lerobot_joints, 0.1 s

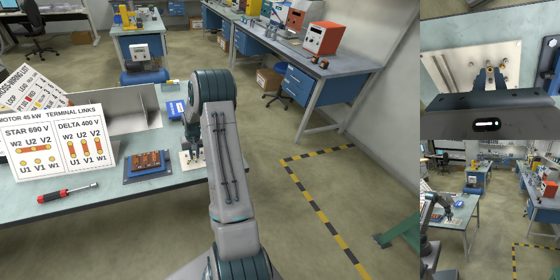R joints 21 43 6 98 -7 39 6, 575 -151 34, 0 -1 -100, 30 96 -1, 18. Torso joints 556. Base. Camera -5 108 723, 63 -38 -68, -51 -86 0
{"j1.pos": 20.6, "j2.pos": 43.4, "j3.pos": 5.9, "j4.pos": 98.1, "j5.pos": -7.0, "j6.pos": 38.7, "j7.pos": 6.5, "grip.pos": 16, "t1.pos": 555.6, "forward.pos": 0.0, "left.pos": 0.0, "turn_left.pos": 0.0}

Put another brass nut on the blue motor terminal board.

{"j1.pos": 20.4, "j2.pos": 44.5, "j3.pos": 5.8, "j4.pos": 98.1, "j5.pos": -7.1, "j6.pos": 37.5, "j7.pos": 6.6, "grip.pos": 16, "t1.pos": 555.6, "forward.pos": 0.0, "left.pos": 0.0, "turn_left.pos": 0.0}
